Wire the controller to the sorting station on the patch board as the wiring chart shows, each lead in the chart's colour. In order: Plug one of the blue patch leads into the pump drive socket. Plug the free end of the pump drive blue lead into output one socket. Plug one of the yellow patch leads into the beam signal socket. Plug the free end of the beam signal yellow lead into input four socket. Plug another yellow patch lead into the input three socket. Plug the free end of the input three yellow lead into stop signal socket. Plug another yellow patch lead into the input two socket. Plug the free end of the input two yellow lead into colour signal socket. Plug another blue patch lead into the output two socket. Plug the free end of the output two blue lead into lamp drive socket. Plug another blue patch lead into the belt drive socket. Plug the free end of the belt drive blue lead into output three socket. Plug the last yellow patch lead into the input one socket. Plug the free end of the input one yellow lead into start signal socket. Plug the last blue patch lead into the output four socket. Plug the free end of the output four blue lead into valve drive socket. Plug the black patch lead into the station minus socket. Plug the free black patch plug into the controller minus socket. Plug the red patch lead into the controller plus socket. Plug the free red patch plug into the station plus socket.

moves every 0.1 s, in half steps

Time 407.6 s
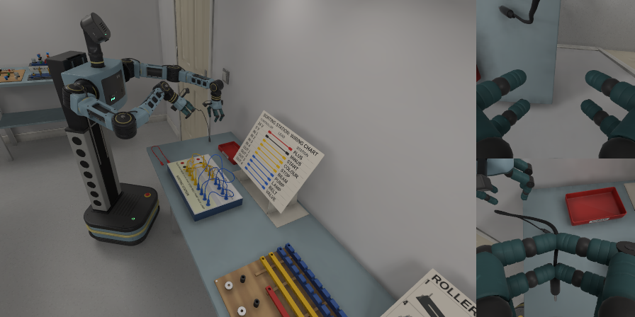C536 R448663569569566529538500408000t519496608i519506609m481505609r481493609e387642482 L479690613499600500446500584057t519536619i519464619m481464619r481537619e408631643

R416618443t500513488i500481481m500481480r500519481e439554431 L476502441495500509500
R418620444e434552435 L465504420490500513500
R422616449e435546444 L457506399486500520500
R426608453t500510491i500484485m500484484r500516485 L454508388484500523500
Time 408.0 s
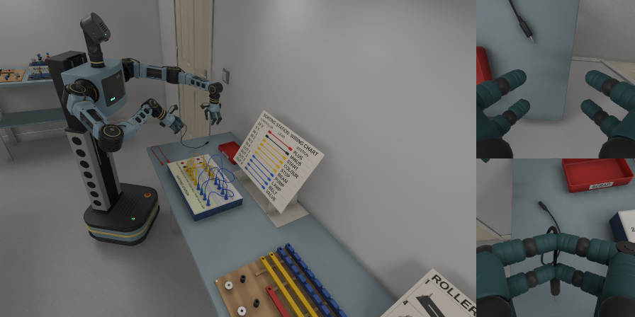C536 R434684559569567528538500408000t519496608i519506608m481505609r481493609e376651470 L474690601492600495446500584057t519536619i519464619m481464619r481537619e409633637

R437592462t500509493i500487488m500486487r500514488e434548465 L453508390485502524500
R444578469t500506496i500491493m500490492r500510493e438544475 L458506402488502519500
R455562477 L465504426490500513500
R464546485 L474502448493500507500
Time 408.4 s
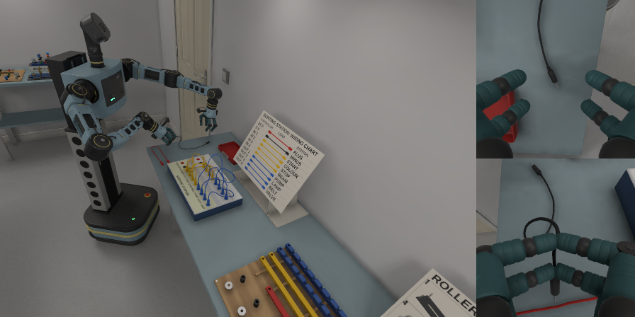C536 R424699553569567529538500408000t519495609i519507609m481505609r481493609e365659464 L466692582480597488447500585057t519536619i519464619m481464619r481537619e409634624

R479528491 L484500474
L493500490499500501500
hold
hold
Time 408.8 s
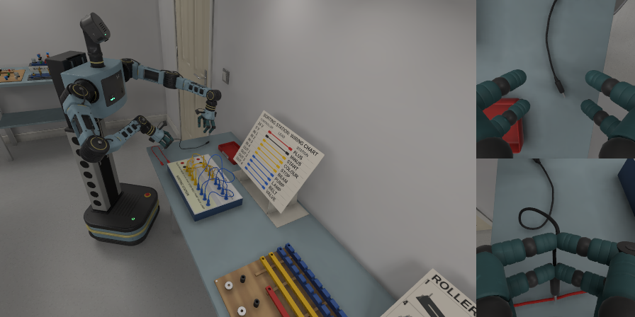C536 R422703552569567528538500408000t519495609i519507609m481505609r481493609e362660463 L465692579478597486446500584057t519536619i519464619m481464619r481537619e409634622

hold
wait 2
L496498504
R499500504r500510492 L495498506
hold
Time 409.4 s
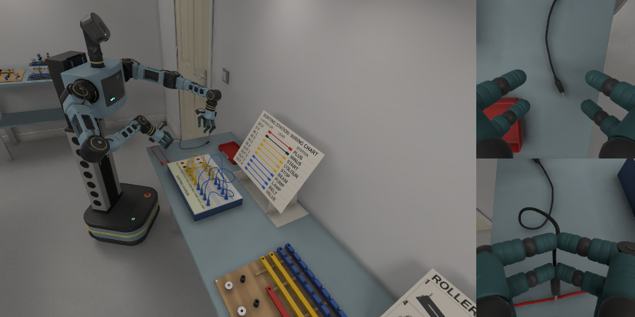C536 R422703552569567528538500408000t519495609i519507609m481505609r481493609e362660463 L465692579478597486446500584057t519536619i519464619m481464619r481537619e409634622

hold
hold
hold
hold
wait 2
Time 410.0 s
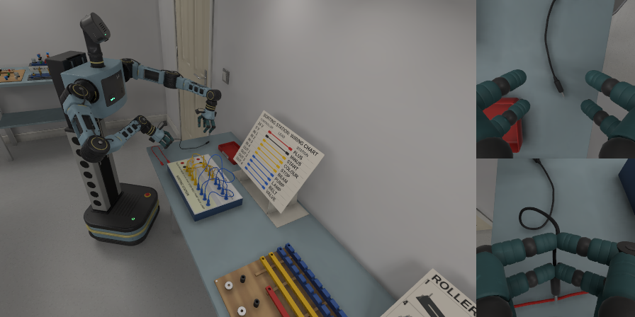C536 R422703552569567528538500408000t519495609i519507609m481505610r481493609e362660463 L465692579478597486446500584057t519536619i519464619m481464619r481537619e409634623

L479494502503498500500t500490492i500510492m500510492r500490492
L462494503506496497500t500488491i500512491m500512491r500488491
L452514501510488487500i500511491m500511491r500489491e499510579
R499498501 L456540497511478480500t500492496i500509495m500509495r500491495
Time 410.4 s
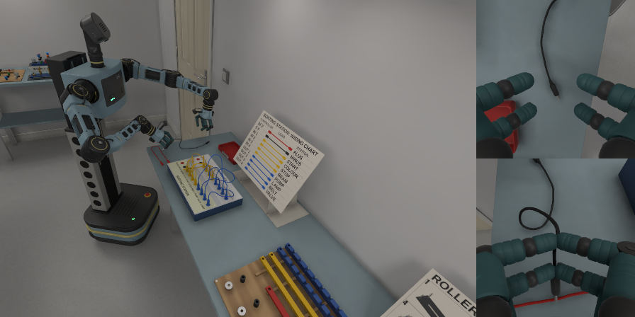C536 R422703552568567528538500408000t519495609i519507609m481505610r481493609e362660463 L460692579481598489444499583036t519526611i519474611m481474611r481527611e409636631

L480562495508466474500t500500499i500500499m500501500r500500499
L507570493503458470500t500495497i500507496m500507496r500493496
L527568492501456470500t500496500i500504500m500504500r500496500
L529560492498458473500t500493497i500510495m500510495r500490495
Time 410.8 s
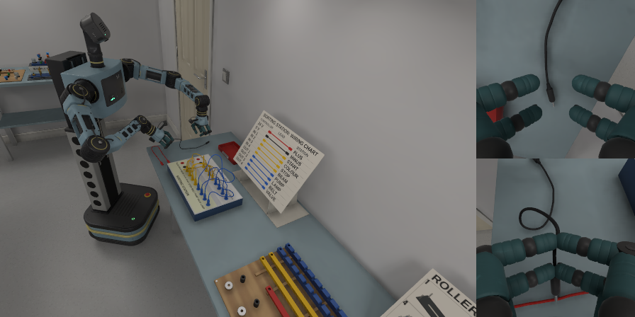C536 R422703552569567528538500408000t519495609i519507609m481505610r481493609e362660463 L460704578500600491427506568025t519521608i519479608m481480608r481521608e407640638

L525548494498466479500t500489494i500516490m500516490r500484490
L520538497498474484500t500498499i500504499m500504499r500496499
L513522498t500503502i500495503m500495503r500504503
L504510498500494494500t500505503i500491506m500491506
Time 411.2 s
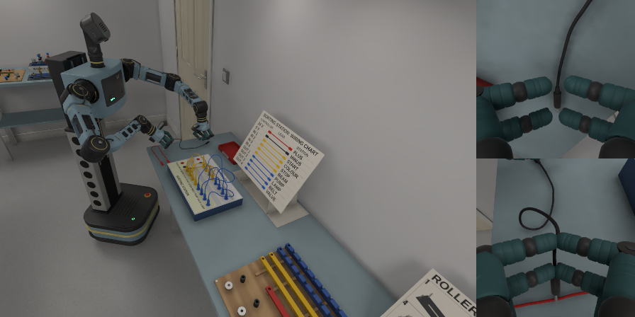C536 R422703552569567528538500408000t519495609i519507609m481505610r481493609e362660463 L465711577512599491417515554012t519516607i519487605m481487605r481513605e407643637

hold
hold
Li500499501
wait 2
L500498500
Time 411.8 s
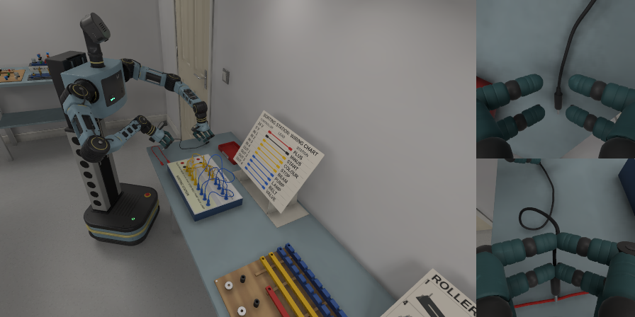C536 R422703552569567528538500408000t519495609i519507609m481505610r481493609e362660463 L465712577513599492417516554022t519519609i519481609m481481609r481518609e407643637

hold
hold
hold
L499516499506500508500
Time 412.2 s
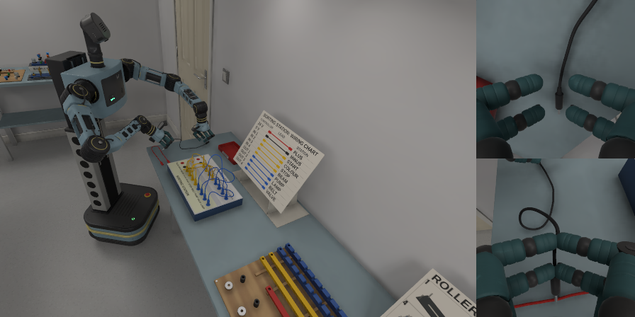C536 R422703552569567528538500408000t519495609i519507609m481505610r481493609e362660463 L465712577513599492417515554022t519519609i519481609m481481609r481518609e407643637

L497532497512500517500
L497542497513500521500
L497540497510500518500
L497532500507500510500
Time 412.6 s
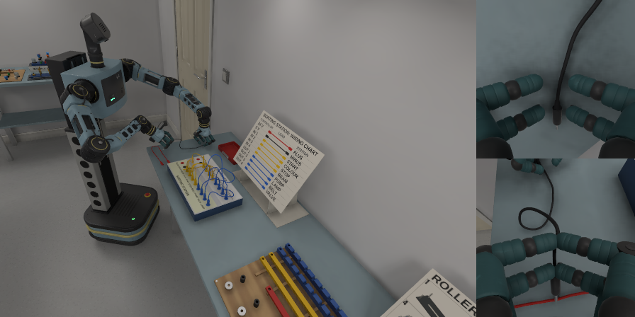C536 R422703552569567528538500408000t519495609i519507609m481505610r481493609e362660463 L465719576501600498416501555022t519519609i519481609m481481609r481518609e407645626

L494524500504500504500t500495500i500505500m500505500r500495500
L496514502
L497508500t500495500i500505500m500505500
L499506501t500495500i500505500m500505500r500495500
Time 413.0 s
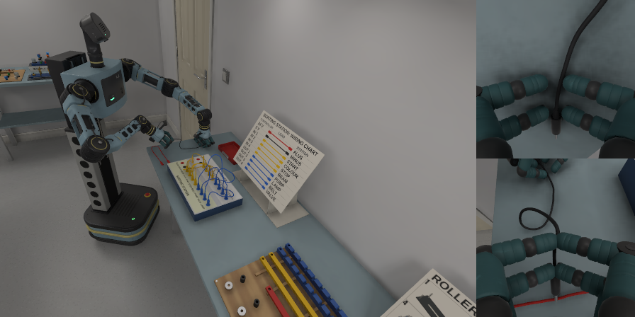C536 R422703552569567528538500408000t519495609i519507609m481505610r481493609e362660463 L465721576500600500416500555012t519514609i519486609m481486608r481514608e406647621

Lt500495501i500505501m500504501r500496501
Lm500504501r500496501
Lt500496501i500504501m500504501r500496501
Lt500495501i500504501m500504501r500496501
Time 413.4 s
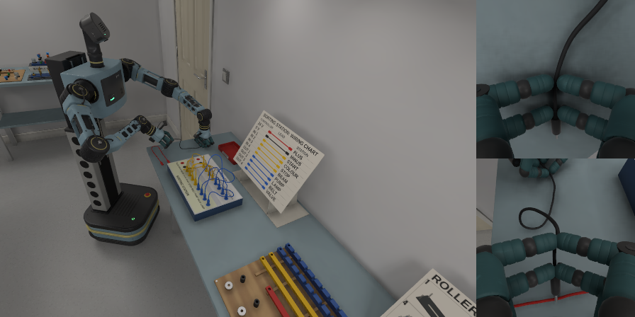C536 R422703552569567528538500408000t519495609i519507609m481505610r481493609e362660463 L465721576500600500416500555001t519508609i519491609m481490609r481509609e406647621

Li500505500m500499500r500501500
Lt500495500i500505500r500501500
Lt500498498i500504497m500504497r500496497
Lt500493494i500512491m500513491r500487491
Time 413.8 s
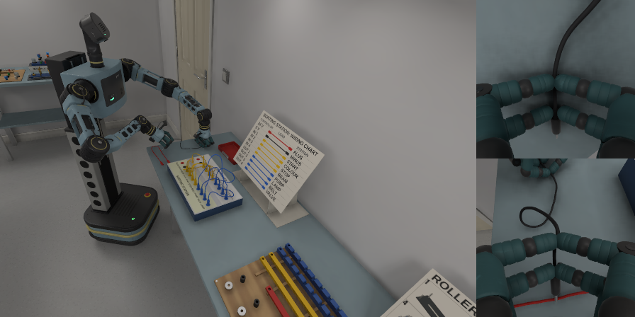C536 R422703552569567528538500408000t519495609i519507609m481505610r481493609e362660463 L465721576500600500416500555000t519506609i519492609m481491608r481509608e406647621

Lt500488489i500518483m500519484r500481484
L497500503t500487488i500519481m500519482r500481482
L497494503t500488489i500518482m500518483r500482483
L499488504t500490491i500516485m500516486r500485488
